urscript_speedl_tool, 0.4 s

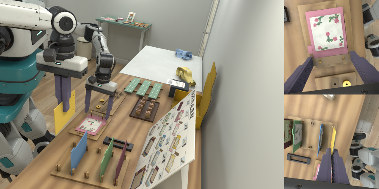R -189 382 569, 0 100 0, -99 0 16, 4. L -127 578 846, -8 100 -5, -97 -6 24, 92. Base. Camera 620, 7 47 88, 99 -14 0

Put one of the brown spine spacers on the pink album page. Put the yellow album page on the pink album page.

speedl(in_tool([0.000, 0.000, 0.000, 0.00, 0.00, 0.00]), a=5) # right
rq_move(255) # right
speedl(in_tool([0.002, 0.000, 0.039, 0.14, -0.14, 0.00]), a=5) # left
rq_move(85) # left
set_base([0.000, 0.000, 0.000])
